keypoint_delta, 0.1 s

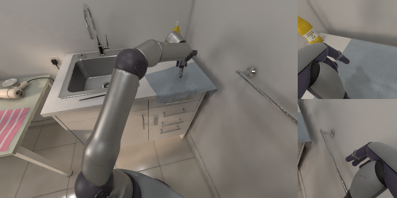R 409 217 191, 0 100 0, 62 0 78, 106, tips 16 -12 136, 28 115 137, 6 116 138, -18 116 134. L 209 459 648, 17 98 -6, -34 1 -94, 65, tips 16 8 137, 28 -111 138, 5 -36 98, -11 -31 88. Head 27 49. Camera 1442, 0 75 66, 100 0 0

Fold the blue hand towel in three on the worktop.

R500500500500500500500500500 L458500508470503504492502505t500502500i500499500m500500500r500500500 E499500
